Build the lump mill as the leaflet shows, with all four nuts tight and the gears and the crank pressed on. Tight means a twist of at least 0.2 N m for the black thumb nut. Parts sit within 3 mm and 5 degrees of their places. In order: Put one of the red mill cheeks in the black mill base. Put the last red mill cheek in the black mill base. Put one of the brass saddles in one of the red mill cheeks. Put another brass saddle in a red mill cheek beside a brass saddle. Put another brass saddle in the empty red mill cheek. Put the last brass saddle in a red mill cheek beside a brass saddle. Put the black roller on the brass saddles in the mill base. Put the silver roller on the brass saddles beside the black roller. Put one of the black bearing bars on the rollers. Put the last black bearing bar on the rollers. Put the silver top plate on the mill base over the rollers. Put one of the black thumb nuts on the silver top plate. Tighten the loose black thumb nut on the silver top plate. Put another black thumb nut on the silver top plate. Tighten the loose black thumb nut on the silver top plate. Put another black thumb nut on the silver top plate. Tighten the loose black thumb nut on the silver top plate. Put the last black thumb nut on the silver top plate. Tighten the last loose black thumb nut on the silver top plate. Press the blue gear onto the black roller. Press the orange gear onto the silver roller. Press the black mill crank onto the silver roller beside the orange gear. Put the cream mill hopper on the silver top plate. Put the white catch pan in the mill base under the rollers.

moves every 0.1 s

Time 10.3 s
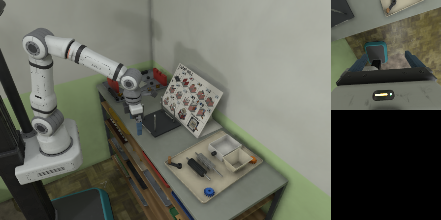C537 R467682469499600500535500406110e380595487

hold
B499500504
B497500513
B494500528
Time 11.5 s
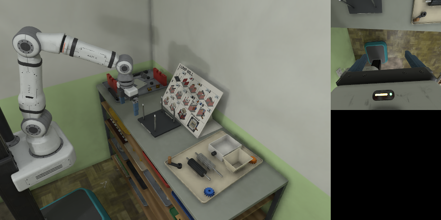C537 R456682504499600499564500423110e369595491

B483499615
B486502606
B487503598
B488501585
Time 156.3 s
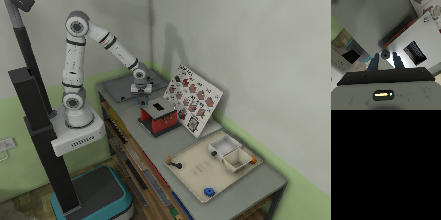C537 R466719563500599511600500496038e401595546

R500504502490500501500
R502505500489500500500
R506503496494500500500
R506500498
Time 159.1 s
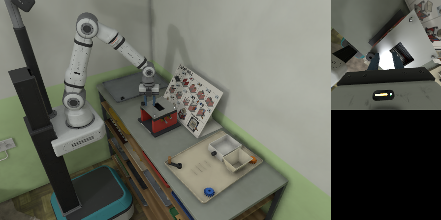C537 R477720561500600500600500496037e410598548

R483499488
R478499497
R478499507
R485499517
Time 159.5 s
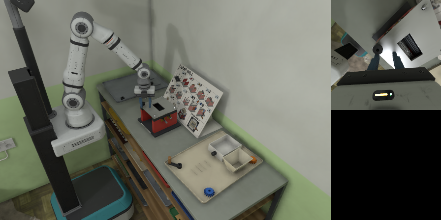C537 R470720558500600499600500497038e405596547

R494499524
R499498519
R496499505
R495499497501490500500
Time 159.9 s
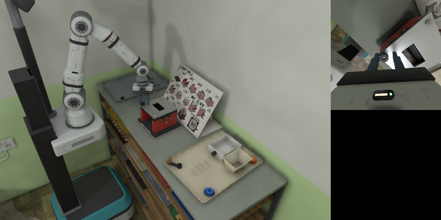C537 R467720564500600499600500496038e404596549

R496500496500471500500
R499500499500458500500
R500500500500453500500
R499500500500452500500
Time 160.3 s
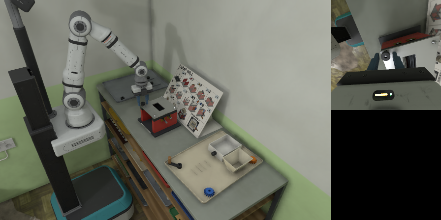C537 R466720563500600499588500547038e403596548

R499500500500452500500
R500500500500452500500
R500500500500452500500
R500500500500462500500
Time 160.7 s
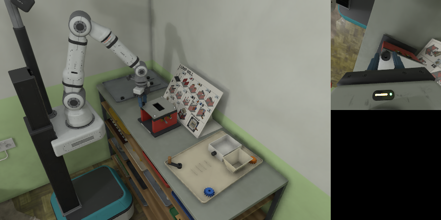C537 R466720562501600499538500593038e403596548

R500499500500481500500
hold
hold
R500500500500500500500
hold
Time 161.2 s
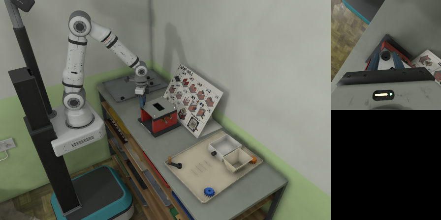C537 R466720562501600499521500598038e403596548

R500500500500498500462
R500499500500494500500
R500499500500494500500
hold
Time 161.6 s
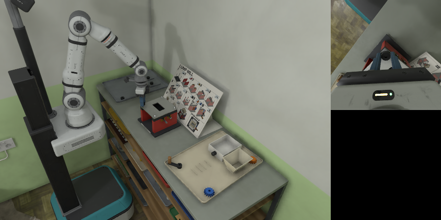C537 R466720562501600500515500599026e402596548

R500499500500511500500
R500500500500534500500
R500500500500551500500
R500500500500557500500
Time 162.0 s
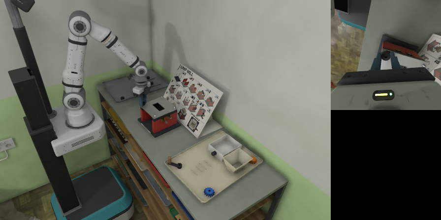C537 R466720563501600499562500578025e403596548

R500500500500557500500
R500500500500557500500
R500500500500557500500
R500500500500558500500
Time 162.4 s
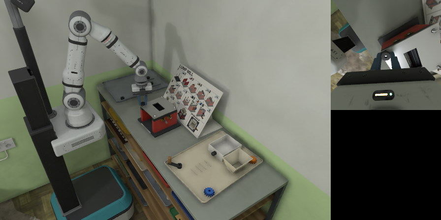C537 R466720563500600499600500507025e403596548

R500500500500558500500
R500500500500557500500
R500500500500557500500
R500500500500557500500
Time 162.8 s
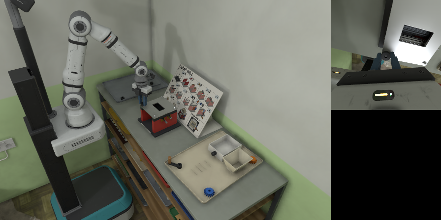C537 R467720563499600499573500431025e403596548

R500500500500558500500
R500500500500558500500
R500500500500557500500
R500500500500557500500
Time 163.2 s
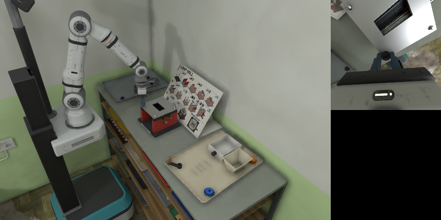C537 R467720563499600500499500400025e403596548

R500500500500558500500
R500500500500558500500
R500500500500559500500
R500500500500559500500
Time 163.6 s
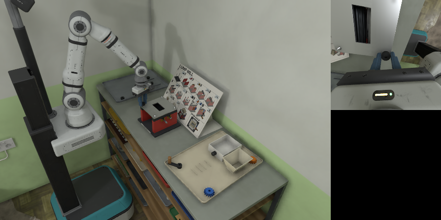C537 R468720562499600501426500433026e403596548

R500500500500559500500
R500500500500559500500
R500500500500546500500
R500500500500523500500
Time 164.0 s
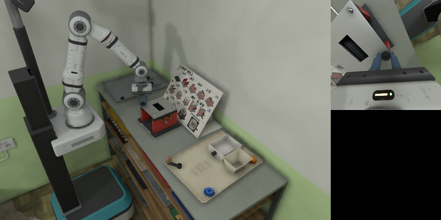C537 R467720562500600501400500497026e403596548

R500500500500508500500
hold
hold
R500500500500501500514
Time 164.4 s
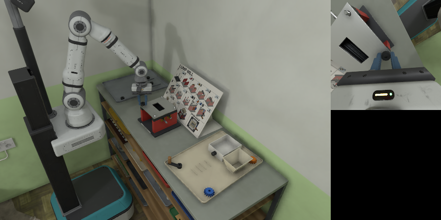C537 R467720562500600501400500499026e403596548

R500500500500501500511
hold
hold
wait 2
R500494501
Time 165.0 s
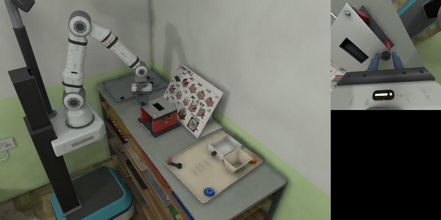C537 R467720562500600501400500500037e403596548

R500485502
R500482513500498500500
R501487531500495500500
R503494546500486500500
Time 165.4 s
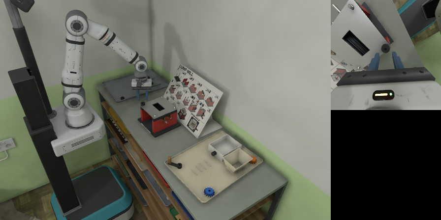C537 R467714568500600501400500497037e400595549

R504497552500473500500
R503498550500464500500
R502499545500460500500
R503500541501460500500
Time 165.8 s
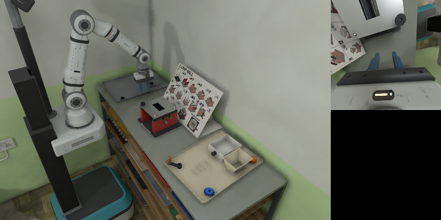C537 R469713589500600500412500453037e404597556

R503500539501460500500
R503499537500460500500
R502500536500460500500
R502500534501460501500
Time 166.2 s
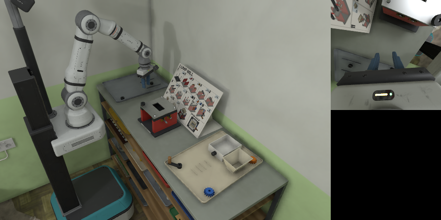C537 R471713605500600500452500412037e408599563

R503500533501460501500
R502500533500461500500
R502500533500461500500
R502500533500460500500
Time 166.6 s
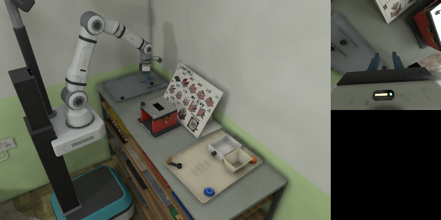C537 R471713619499600499508499400037e411602570

R502500533501460500500
R501500534501460500500
R501500534500461500500
R502501535500461500500
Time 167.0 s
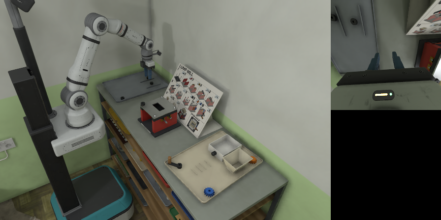C537 R472713634499600499562500421037e414607578

R502501536501460500500
R502502537501460500500
R503504538500460500500
R503508541500461500500
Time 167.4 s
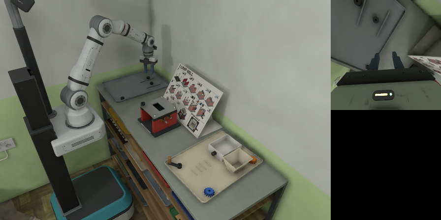C537 R473714649500600499595500468037e418613588

R503513545500461500500
R502519543501468500500
R502527539501480500500
R502533530501490500500
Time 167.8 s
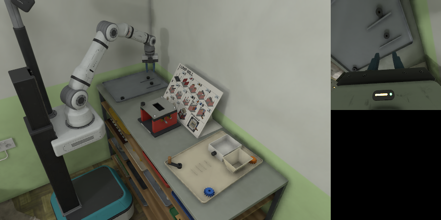C537 R474722667500600499599500512037e422624600

R502539523
R501538515
R500532507
R499521502
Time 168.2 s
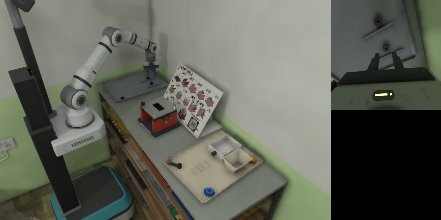C537 R474737674500600499599501516037e426634608

R500509500
R500502500
hold
hold
hold
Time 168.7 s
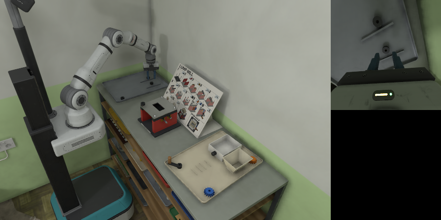C537 R474740674500600499599500516037e426635608

R500511500500501500500
R500522501500503500500
R499527501
R499522501
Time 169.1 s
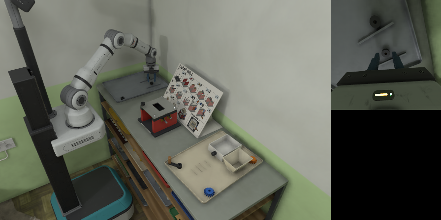C537 R474747674500600499599500513037e428639610

R500512500
R500504500
hold
hold
hold
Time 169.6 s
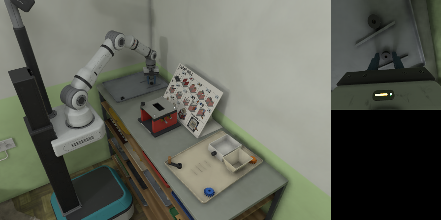C537 R474750674500600499599500513037e428641611

R500500499500500500463
hold
hold
hold
hold
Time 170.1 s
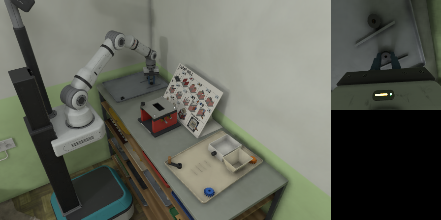C537 R474750674500600499599500513026e428641611

hold
R500499500
R500491500
R500482500
R500473500
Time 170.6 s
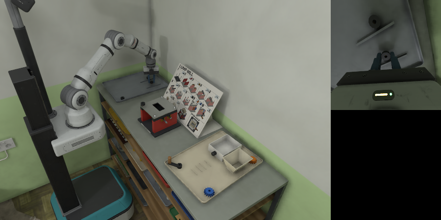C537 R474747674500600499599500513025e428639610

R500470500
R500473500
R500480500
R500489500
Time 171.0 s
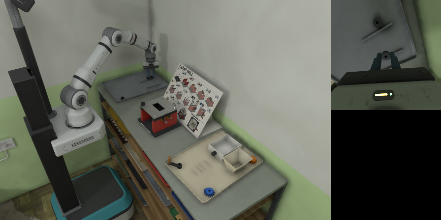C537 R474736674500600499599500513025e426634608

hold
hold
hold
R500488499
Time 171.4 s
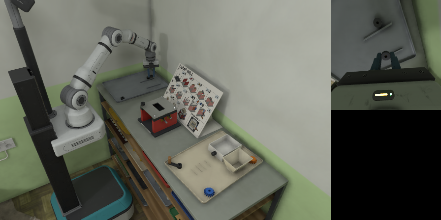C537 R474735674500600499599500513025e426634607

R501474497
R503460488
R507456477499499500500
R512459463499496500500
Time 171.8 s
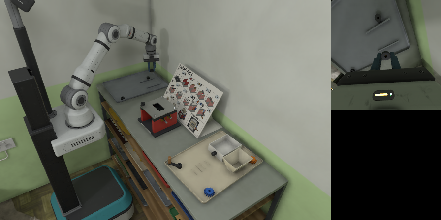C537 R476719668500600499599500514025e423626601

R516467452500492500500
R519478445500487500500
R520487442499483500500
R519495441499481500500
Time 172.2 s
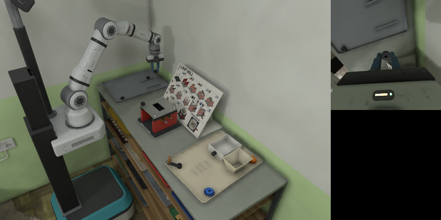C537 R484711644500600499594500534025e423615587

R519498440500479500500
R520499440500478500500
R521499440499477500500
R521500440499477500500
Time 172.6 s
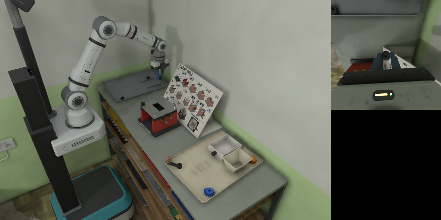C537 R492710619500600500578500562025e423610575

R520500440499477500500
R519500440500477500500
R519500440500477500500
R520499440499478499500
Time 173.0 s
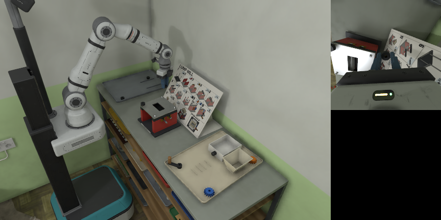C537 R500711593500600500554500584025e425607563

R520499441499479499500
R520501441499480500500
R519502441500483500500
R518503445500488500500
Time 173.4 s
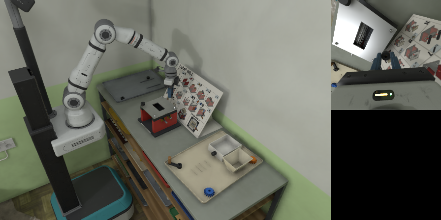C537 R508711568501600500530500595025e428607554

R515504452500492500500
R512507464499496500500
R508508476
R504506488
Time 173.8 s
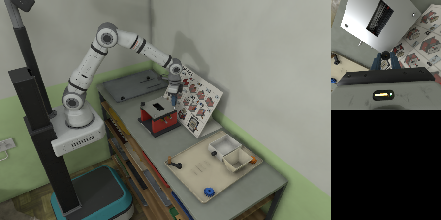C537 R512714555500600500525500597025e432609548

hold
hold
hold
hold
R500503501
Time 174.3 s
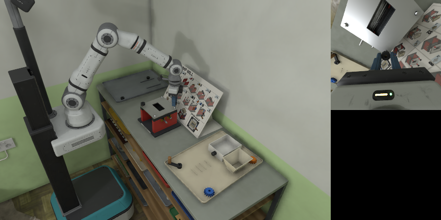C537 R512714554500600500525500597025e433609547

R501507502
R501508501
R500507500
R499506500
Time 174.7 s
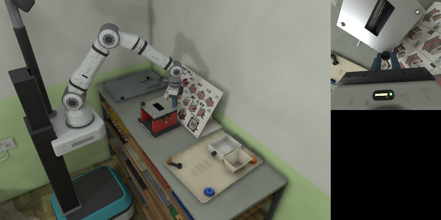C537 R512717555500600500525500597025e434610548

R500506500500504500500
R500504500500524500500
R500502499500546500500
R500502500500558500500
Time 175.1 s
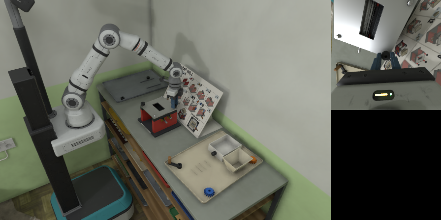C537 R512718555500600500555500583025e435611548

R500501500500560500500
R500501500500560500500
R500501500500556500500
R500501500500537500500
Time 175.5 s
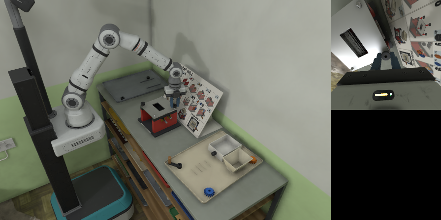C537 R513718556500600499599500514025e435611548

hold
hold
hold
R500501500499500500515
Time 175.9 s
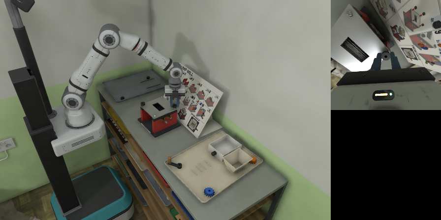C537 R513718556500600499600500501025e435611548

R500501500499500500513
R500501500500500500500
hold
hold
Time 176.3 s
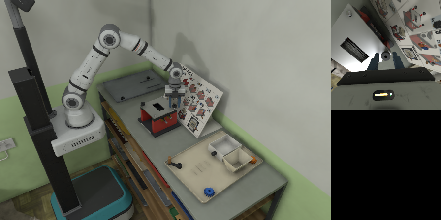C537 R513719556500600499600500501038e435611548

hold
R502501498
R505503494
R506504498
R503502509
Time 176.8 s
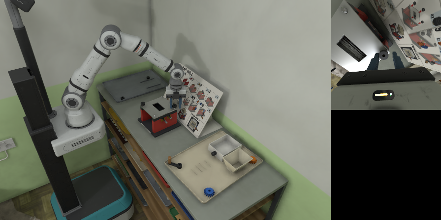C537 R514720554500600499600500501039e436612547

R504500518
R510500518
R517500511
R524500502
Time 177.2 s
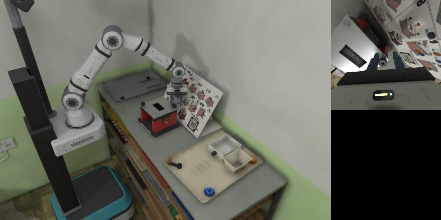C537 R516720561499600499600501501040e439614550

R522500490
R512500482
R503500476
R497500475
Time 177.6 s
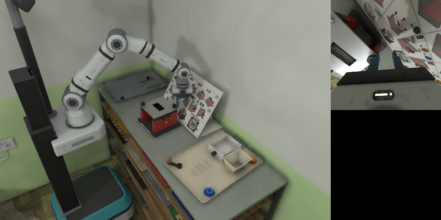C537 R523720556500600500600500501037e442616548

R490500480
R482500487
R477499497
R479499509
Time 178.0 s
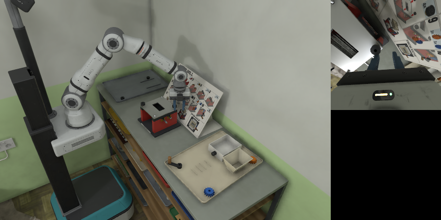C537 R518720550500600499600500501038e439613545

R487499517
R494499524
R503499524
R509500519
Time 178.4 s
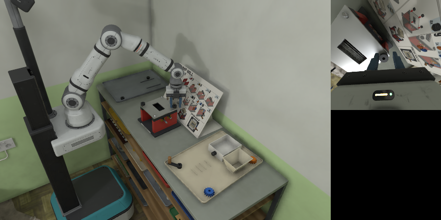C537 R514720557499600499600501501039e437612549

R516500512
R523500504
R522500492
R513499482
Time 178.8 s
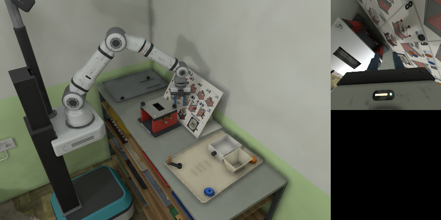C537 R521720561499600500600501500038e441616550

R505499476
R498499473
R491499479
R483499487
